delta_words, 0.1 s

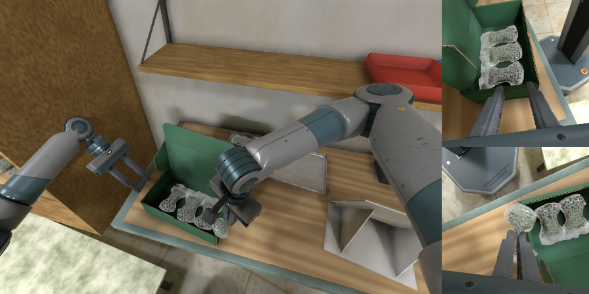R 29 553 241, -2 100 7, -68 -6 73, 7. L -280 590 385, 59 76 -25, -40 1 -92, 40. Base. Head 0 46. Camera 1541, 0 72 69, 100 0 0

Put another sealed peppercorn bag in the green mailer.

R left 59 away 1 tipaway 2 ccw 9 tipright 2 open 3 L right 0 B500500500
